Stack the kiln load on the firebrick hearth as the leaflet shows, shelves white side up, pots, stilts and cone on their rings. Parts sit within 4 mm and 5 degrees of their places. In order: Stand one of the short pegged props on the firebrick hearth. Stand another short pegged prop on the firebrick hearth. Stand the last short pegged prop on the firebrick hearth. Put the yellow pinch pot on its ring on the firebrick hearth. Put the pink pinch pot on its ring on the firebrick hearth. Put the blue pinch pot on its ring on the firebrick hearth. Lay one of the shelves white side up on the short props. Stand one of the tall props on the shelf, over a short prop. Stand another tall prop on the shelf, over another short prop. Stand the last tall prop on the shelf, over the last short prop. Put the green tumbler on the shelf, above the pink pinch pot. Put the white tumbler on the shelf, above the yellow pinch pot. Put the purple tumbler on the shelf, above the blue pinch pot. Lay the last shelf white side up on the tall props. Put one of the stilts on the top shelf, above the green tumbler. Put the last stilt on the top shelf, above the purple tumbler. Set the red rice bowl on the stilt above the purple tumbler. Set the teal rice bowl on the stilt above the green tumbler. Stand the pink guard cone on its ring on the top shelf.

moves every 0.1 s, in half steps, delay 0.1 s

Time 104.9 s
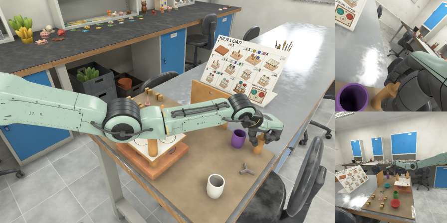C536 R593639392516599506593483533025t519531649i531574651m508574650r487548576e472588360

R500484500t502510498r500500497
R500490500r500501497
Rt502512498i499493498m500496498r500501497
Rt502513497i499492498r500501497
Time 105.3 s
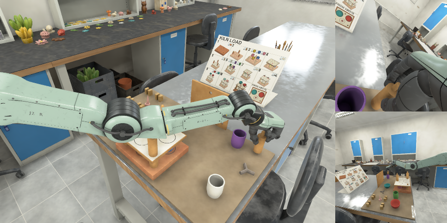C536 R593636392516598506593483533025t519530649i531574651m508574650r487549571e472588360

hold
R498498501r500501498
R498492501r500502499
R500486500e502484499
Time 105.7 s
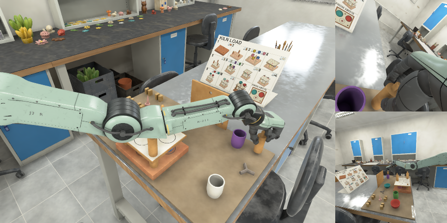C536 R593636392516598506593483533024t519531649i532574651m508574650r487550569e472588360

R500474500e502470499
R500464500e500462500
R498460499e500460500
R498452501e500456500
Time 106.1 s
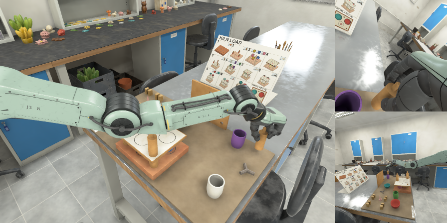C536 R593630392516598506593483533024t519531649i532574651m508574650r487551568e472580360

R500444500e502454499
R500446500e502456499
R500454500e502458499
R498460501e500460500
